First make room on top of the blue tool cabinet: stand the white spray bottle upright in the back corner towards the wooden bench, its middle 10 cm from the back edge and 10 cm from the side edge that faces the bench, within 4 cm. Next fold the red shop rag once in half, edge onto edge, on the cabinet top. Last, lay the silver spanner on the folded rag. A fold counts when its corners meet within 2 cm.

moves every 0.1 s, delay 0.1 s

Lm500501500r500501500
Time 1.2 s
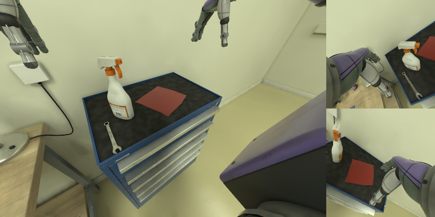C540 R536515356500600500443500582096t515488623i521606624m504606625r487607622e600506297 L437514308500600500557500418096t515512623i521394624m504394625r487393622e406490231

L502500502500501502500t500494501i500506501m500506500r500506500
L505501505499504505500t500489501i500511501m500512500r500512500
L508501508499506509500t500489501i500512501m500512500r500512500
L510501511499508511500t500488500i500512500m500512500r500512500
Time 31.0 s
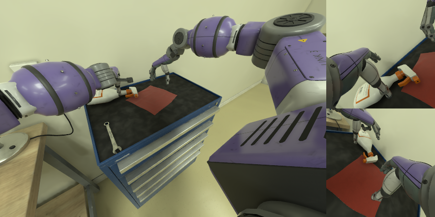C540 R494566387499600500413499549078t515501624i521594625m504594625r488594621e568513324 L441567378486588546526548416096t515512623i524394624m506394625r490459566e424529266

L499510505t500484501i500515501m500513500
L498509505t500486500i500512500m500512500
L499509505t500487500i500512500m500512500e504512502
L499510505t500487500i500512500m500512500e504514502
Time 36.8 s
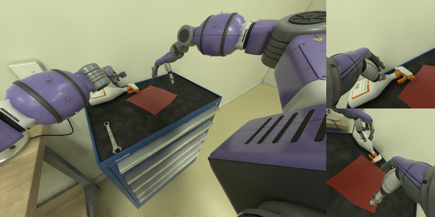C540 R499562384498600501415498553096t515488623i521605624m504606625r487607621e576511320 L439563374503585552541547422052t515486627i526418629m508420629r490460566e413537258

R518487490500505500500 L485493447494502502500e462490464
R519486491501504500500 L484496447494502502500e466491463
R518486491501504501500 L485495448494502502500e471489463
R520487490500505501500 L484496446493502502500e473489460
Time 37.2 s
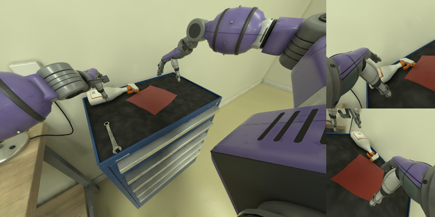C540 R506557381497600502418496558096t515488623i521606624m504606625r487607621e583512317 L433560353501588548538543419096t515512623i523399626m507394625r490460566e401534246

R519486490500505500500 L484495447494502503500e476490458
R518486490500505500500 L484495447494501503500e479490457
R519486491501505501500 L483495446494501502500e482491455
R519486491501504501500 L484496447494502502500e485491453
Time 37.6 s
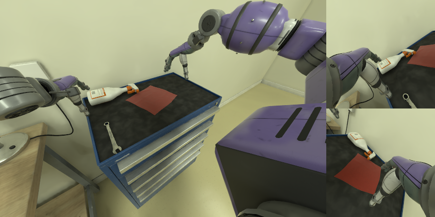C540 R515551376496600503423495564096t515488623i521606624m504606625r487607621e591515311 L426558330498591541535539415096t515513623i523399626m507394625r490460566e391530228

R519486490500504500500 L484495447493502502500
R518487490500504500500 L484495447493502502500
R517488492500504501500 L484495446494502503500
R514490493500504500500 L485495449494501503500
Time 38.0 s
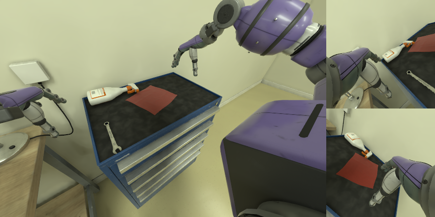C540 R523545372495600505428493569096t515488623i521606624m504606625r487607621e597521307 L419556306496594533532533411096t515513623i523399626m507394625r490460566e385527206

R511492494500503500500 L485495453494501502500
R509493496500502500500 L487496459495501501500
R507495497500502500500 L491498470497501501500
R504497498 L495499482498501501500
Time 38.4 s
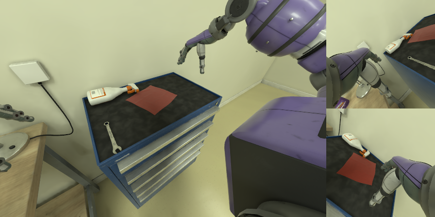C540 R529541369494600506432492572096t515488623i521606624m504606625r487607621e600525305 L413554283493596526529527408096t515513623i523399626m507394625r490460566e386527182

R502499499 L497499492
hold
hold
hold
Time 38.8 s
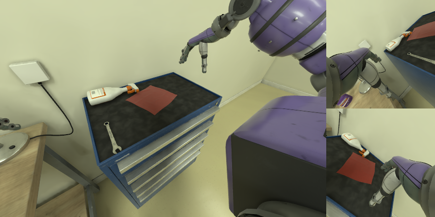C540 R530540369494600506432492573096t515488623i521606624m504606625r487607621e600525304 L412554280492597525528526408096t515513623i523399626m507394625r490460566e387527179

hold
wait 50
R501501501500501500500
R503501501500502500500
R506502502500503501500
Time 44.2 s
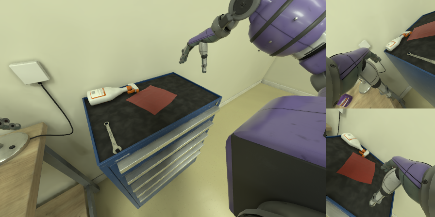C540 R530540369494600506432492573096t515488623i521606624m504606625r487607621e600525305 L412554280492597525528526408096t515513623i523398625m507394625r490460566e387527179

R508502503500503501500
R509503503499504501500
R509505503499505501500
R509506504499505502500
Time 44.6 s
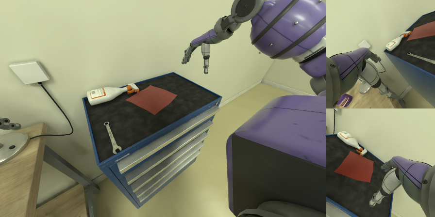C540 R533542370493600505437492577096t515488623i521606624m504606625r487607621e601528303 L412554280492597525528526408096t515513623i523398625m507394625r490460566e387527179

R509507504499505502500
R508508504499506502500e502509498
R505509505498505502500e501509499 Le500496501
R502510505498505502500
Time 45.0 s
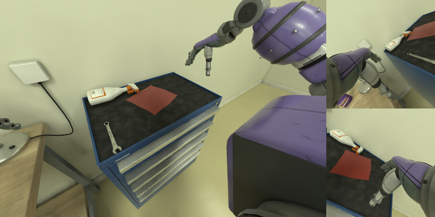C540 R537545372490599504444491582096t515488623i521606624m504606625r487607621e602532303 L412554280492597525528526408096t515513623i523398625m507394625r490460566e387527179

R499509505499505503500
R495510504498504502500
R490508505498503502500
R486507505499502502500e498488503
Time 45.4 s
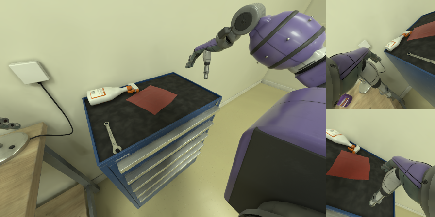C540 R536548374487599502449491586096t515488623i521606624m504606625r487607621e602533303 L412553280492597525528526408096t515513623i523398625m507394625r490460566e387526179

R483505504500501502500
R480502504
R477501504e492450499
R475497503501500501500 L500500500
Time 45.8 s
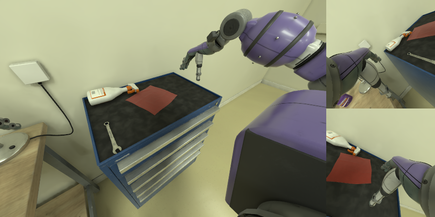C540 R527551376485599501451491587096t515488623i521606624m504606625r487607621e599520305 L412554280492597525528526408096t515513623i523397625m507394625r490460566e387526179

R476492503503501500500
R475492502503499499500
R475491502503499499500
R477490501503499499500
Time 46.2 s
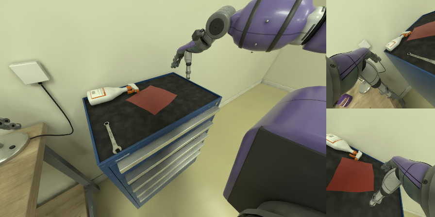C540 R517549377486599504450489586096t515488623i521606624m504606625r488607621e593507306 L412554280492597525528526408096t515513623i523397625m507394625r490460566e387526179

R478488499504499499500
R481487499504499499500
R484488500504499498500
R487490500504500498500
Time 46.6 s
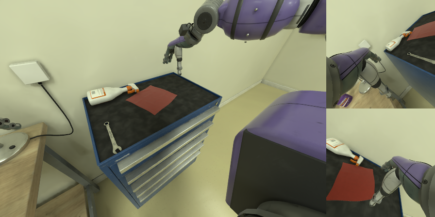C540 R507543377488599510449486585096t515488623i521606624m504606625r488607621e585496307 L412554280492597525528526408096t515513623i523397625m507394625r490460566e387526179

R489491500503500499500
R492493499502500499500
R495495500502500499500
R497497500
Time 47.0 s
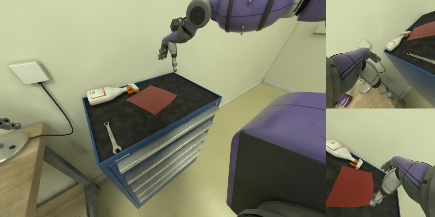C540 R503540377490599514448483584096t515488623i521606624m504606625r488607621e582493307 L412554280492597525528526408096t515513623i523397625m507394625r490460566e387526179

hold
hold
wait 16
R504500501
R512501502500502500500
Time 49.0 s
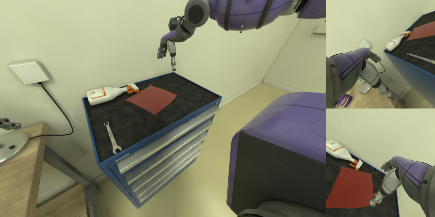C540 R502539377491598515448483584096t515488623i521606624m504606625r488607621e581492307 L412554280492597525528526408096t515513623i523396625m507394625r490460566e387526179

R522503503501504499500
R531505504501505499500
R537508504500506500500
R540513502499507500500
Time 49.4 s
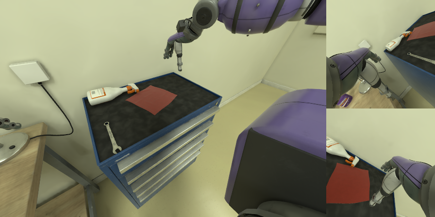C540 R511540379492598516452482586096t515488623i521606624m504606625r488607621e588496305 L412554280493597525528526408096t515513623i523396625m507394625r490460566e387526179

R538518500498507499500e524526491
R534524498498506499500e522531492
R524528495498505500500e519537495
R513531492497503501500e513543500
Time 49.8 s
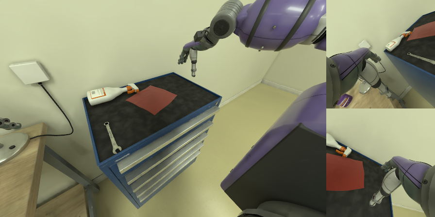C540 R528548379494599515461484591096t515488623i521606624m504606625r488607621e598509301 L412554280493597525528526408096t515513623i523396625m507394625r490460566e387526179

R500530491497500500500e506542504
R488529490498497500500e499543509
R478524490499495500500e494542512
R471518489500494500500e488537514
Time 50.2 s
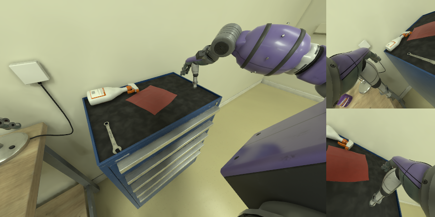C540 R527562374492599511461486591096t515488623i521606624m504606625r488607621e601533304 L412554280493597525528526408096t515513623i523396625m507394625r490460566e387526179

R466512489501494500500e483532516
R466507489502494500500e482526515
R469502491503494500500e483518513
R475501492502495499500e485513511
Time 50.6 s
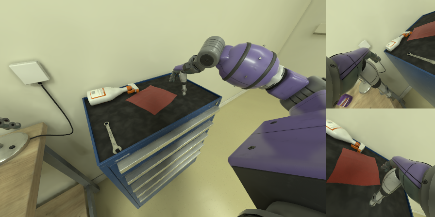C540 R515567370491599512454485587096t515488623i521606624m504606625r488607621e595542309 L412554280492597525528526408096t515513623i523396625m507394625r490460566e387526179

R481499494502496499500e488507509
R489499497501497500500e495504504
hold
hold
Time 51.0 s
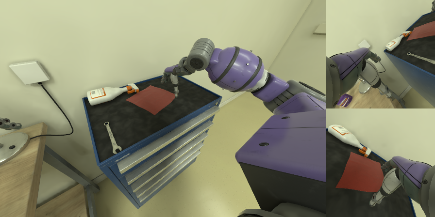C540 R506567368491599515448483584096t515488623i521606624m504606625r488607621e590546313 L412554280492597525528526408096t515513623i523396625m507394625r490460566e387526179

hold
R500500500
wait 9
Rr500498501
Ri501500500m501500500r500479500
Ri502500500m502500500r501443483
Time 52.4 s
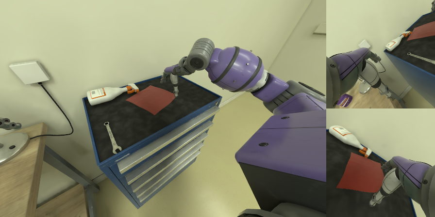C540 R506567368491599514448483584096t515488623i521606624m504606625r488601622e590546313 L412554280492597525528526408096t515513623i524396625m507394625r490460566e387526179

Rr502438457
Ri502500500r503458450
Rr502487464
Rr501499483
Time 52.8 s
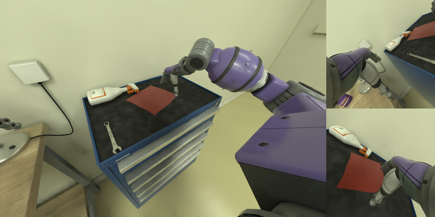C540 R506567368491599514448483584096t515488623i523604625m506606625r490540577e590546313 L412554280492597525528526408096t515513623i523396625m507394625r490460566e387526179

Rr500501493
hold
hold
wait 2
R492500503t500509502i500496501m500496500
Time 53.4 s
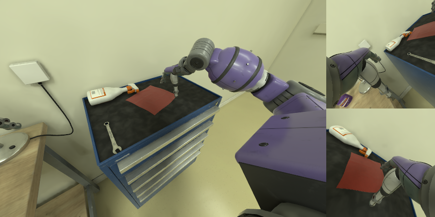C540 R506567368491599514448483584096t515488623i524604625m506606625r490541567e590546313 L412554280492597525528526408096t515513623i523396625m507394625r490460566e387526179

R483500506t500515502i500490501m500490500
R474500510t500515501i500490500m500488500
R469500512t500511500m500488500
R466500513t500509499i500493499m501488500
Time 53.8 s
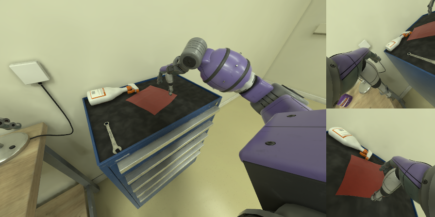C540 R499567370491599514448483584079t515501625i524594627m506597625r490541567e582551318 L412554280492597525528526408096t515513623i523396625m507394625r490460566e387526179

R464500513t500511500i500490500m501488500
R464499513t500511500i500489500m500488500
R464499513t500505500i500489500m500493500
R464500514t500502500i500496500m500495500
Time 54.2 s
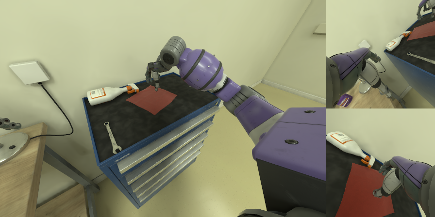C540 R484566376491599514448483584055t515513625i524584626m507583625r490541567e564556324 L412554280492597525528526408096t515513623i524396625m507394625r490460566e387526179

R465500514t500502500i500496500m500496500
R464500514t500508499i500496499m500495499r500500499
R465500513t500501500i500498500m500498500
R464500513t500506499i500496499m500497499
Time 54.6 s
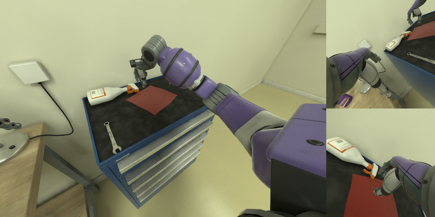C540 R466566383491599514448484584041t515519624i524576625m506575625r490541566e543555328 L412554280492597525528526408096t515513623i524396625m507394625r490460566e387526179

R465500514t500498500i500501500m500501500
R467502514
R469505513
R473508511
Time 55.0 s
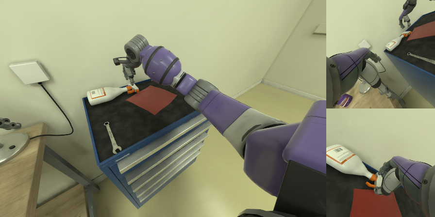C540 R451567389491599514448484584042t515519624i524576625m506576625r490541566e527552328 L412554280492597525528526408096t515513623i524396625m507394625r490460566e387526179

R476510510
R482510508
R488509506
R494505504
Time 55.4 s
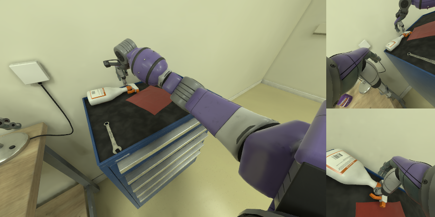C540 R442570392491599514448484584043t515518624i524576625m506576625r490541566e519550326 L412554280492597525528526408096t515513623i523396625m507394625r490460566e387526179

hold
R500500500
hold
hold
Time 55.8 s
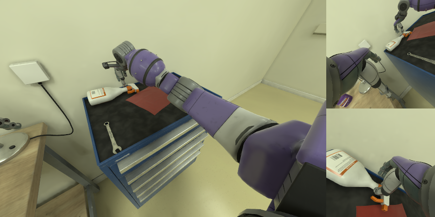C540 R440572393491599514448483584043t515518624i524576625m506576625r490541566e517550326 L412554280492597525528526408096t515513623i523396625m507394625r490460566e387526179

hold
R500500500
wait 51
R498508502
R497516503
R497520503
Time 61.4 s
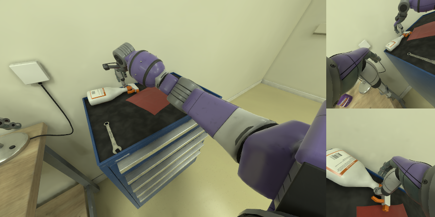C540 R440574394491599514448483584043t515518624i524576625m506576625r490541566e517550325 L412554280492597525528526408096t515513623i524396625m507394625r490460566e387526179

R497519504
R498517503
R499514502
R499512502
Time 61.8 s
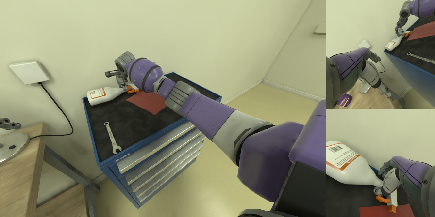C540 R439583395491599514448483584043t515518624i524576625m506576625r490541566e515553324 L412554280492597525528526408096t515513623i524396625m507394625r490460566e387526179

R499511502
R499510501
R499509501
hold
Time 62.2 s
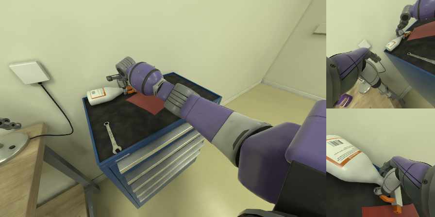C540 R438587396491599514448483584043t515518624i524576625m506576625r490541566e514554323 L412554280492597525528526408096t515513623i523396625m507394625r490460566e387526179

R500501501
hold
R500500500t500504500i500496500m500496500
hold
Rt500504500i500496500m500496500
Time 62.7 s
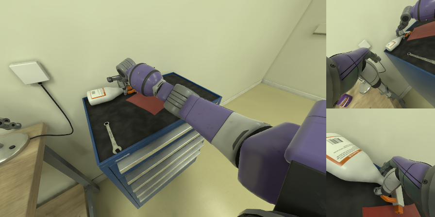C540 R438588396491599514448483584040t515519624i524575625m506574625r490541566e514555323 L412554280492597525528526408096t515513623i523396625m507394625r490460566e387526179

Rt500504500i500496500m500496500
Ri500496500m500496500
Rt500503500i500496500m500496500
Rt500503500i500496500m500496500
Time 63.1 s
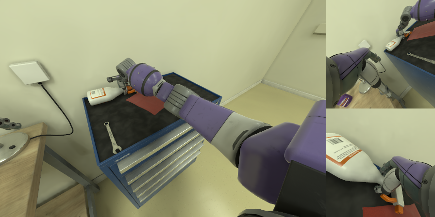C540 R438588396491599514448483584031t515523624i524570625m506570625r490541566e514555323 L412554280492597525528526408096t515513623i524396625m507394625r490460566e387526179

Rt500503500i500496500m500496500
Rt500503500i500496500m500496500
Rt500504500i500501500m500496500
Rm500496500
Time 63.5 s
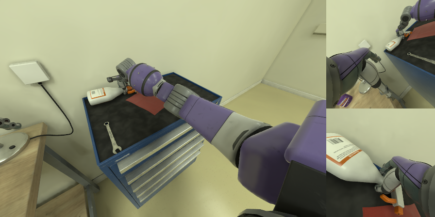C540 R438588396491599514448483584023t516527624i524566625m506564625r490541566e514555323 L412554280492597525528526408096t515513623i523396625m507394625r490460566e387526179

Rt499500500i500499500m500501500
Rt501514496i499491498m500494497r500500499
Rt503529489i498484496m499486494r500500497
Rt505539481i497480492m499481490
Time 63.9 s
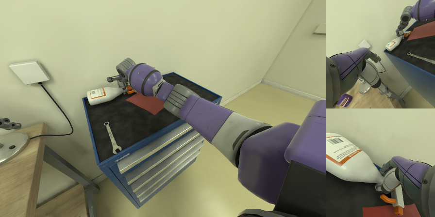C540 R438588396491599514448483584020t515529624i524565625m507563625r490541565e514555323 L412554280492597525528526408096t515513623i524396625m507394625r490460566e387526179

Rt504537482i497481493m499482491r500500497
Rt504537482i498481493m499482491r500500497
Rt504535483i498481493m498481491
Rr500500497
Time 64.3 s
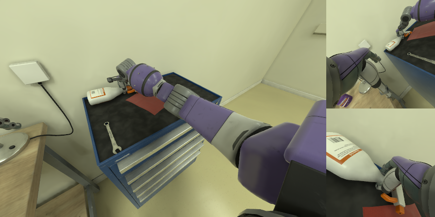C540 R438588396491599514448483584016t516532623i524563625m508562624r490541561e514555323 L412554280492597525528526408096t515513623i523396625m507394625r490460566e387526179

Rr500501497
hold
hold
Rr500501498
R500497499
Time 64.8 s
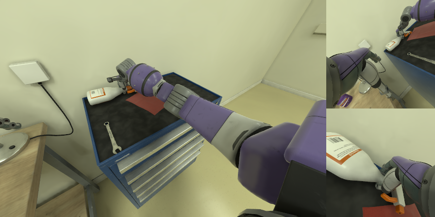C540 R438588396491599514448483584016t516532623i524563625m508562624r490542558e514555323 L412554280492597525528526408096t515513623i524396625m507394625r490460566e387526179

hold
hold
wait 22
Rt505535484m497480490r500501499
hold
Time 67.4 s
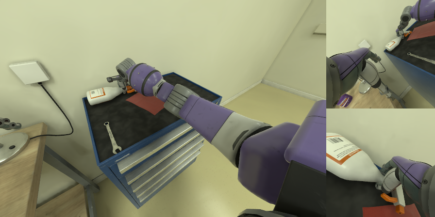C540 R438588396491599514448483584016t516532623i524563625m509562624r490543556e514555323 L412554280492597525528526408096t515513623i524396625m507394625r490460566e387526179

hold
hold
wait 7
Rt504536482i497482493m495480489
hold
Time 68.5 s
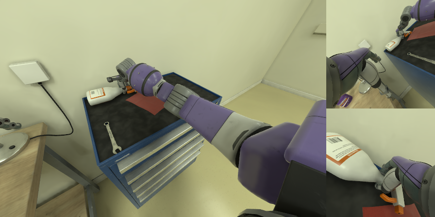C540 R438588396491599514448483584016t517531623i524563625m509561624r490543555e514555323 L412554280492597525528526408096t515513623i523396625m507394625r490460566e387526179

hold
Rt505536483m500482491
hold
hold
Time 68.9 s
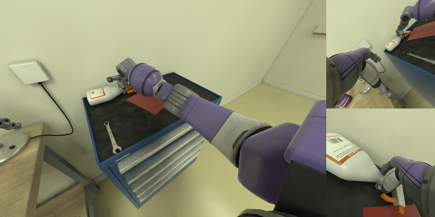C540 R438587396491599514448483584015t516532623i524563625m507561624r490543555e514555323 L412554280492597525528526408096t515513623i523396625m507394625r490460566e387526179

Rt504535483m497481490
R499498499
Rt503531485i497481493m498484492
Rt503530485m500487494
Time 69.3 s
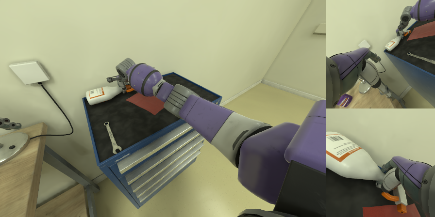C540 R438588396491599515448483583005t517537622i523560624m503555622r490544555e514555323 L412554280492597525528526408096t515513623i524396625m507394625r490460566e387526179

Rm502489495
Rm503491495
hold
Rt502531484i497481492m501489493
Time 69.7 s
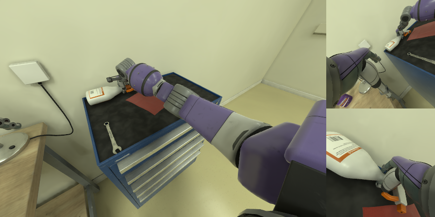C540 R438588396491599515448483584005t518537622i524560624m504554623r490544555e514555323 L412554280492597525528526408096t515513623i524396625m507394625r490460566e387526179

hold
hold
Rt501531485i496482493m499488493
hold
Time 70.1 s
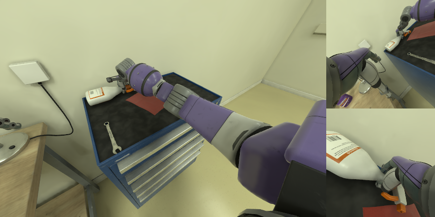C540 R438588396491599515448483584005t518537622i525559624m507554623r490544555e514555323 L412554280492597525528526408096t515513623i524396625m507394625r490460566e387526179

hold
Rt500532484i495483493m497487492
hold
R500498500500500501500
hold
